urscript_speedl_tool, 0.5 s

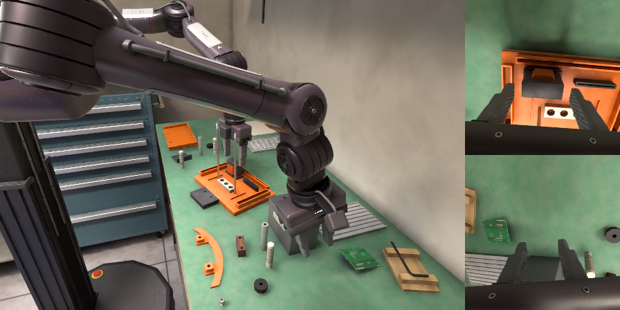R 160 399 401, 25 97 8, -92 26 -30, 40. L 7 427 805, 0 100 0, 58 0 -82, 72. Base. Camera 1329, 0 46 89, 100 0 0

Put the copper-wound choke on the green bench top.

speedl(in_tool([-0.001, 0.058, -0.056, -0.44, 0.00, 0.00]), a=5) # right
rq_move(163) # right
speedl(in_tool([0.000, 0.000, 0.036, 0.00, 0.02, 0.00]), a=5) # left
rq_move(152) # left
set_base([0.000, 0.000, 0.000])
